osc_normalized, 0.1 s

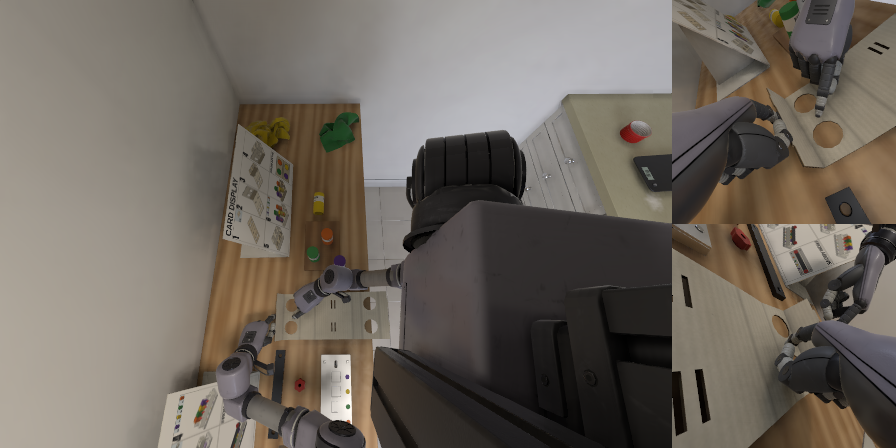R 286 -86 874, 26 -7 -96, 63 77 12, 0, tips 33 78 94, 27 113 120, 5 40 64, -11 38 59, -27 36 55. L 381 43 920, -12 12 -98, -15 98 14, 0, tips 33 -78 95, 27 -111 122, 5 -40 64, -11 -38 59, -27 -36 55. Base. Camera 168 -53 1854, 5 -34 -94, -99 -14 0

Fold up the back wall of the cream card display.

[0.000, 0.000, 0.000, 0.000, 0.000, 0.000, 1.00, 0.000, 0.000, 0.000, 0.000, 0.000, 0.000, 0.000, 0.000, 0.000, 0.000, 0.000, 0.000, 0.000, 0.000, 0.000, -0.041, -0.009, -0.007, 0.005, -0.047, -0.002, 1.00, 0.000, 0.000, 0.000, 0.000, 0.000, 0.000, 0.000, 0.000, 0.000, 0.000, 0.000, 0.000, 0.000, 0.000, 0.000, 0.000, 0.000, 0.000]
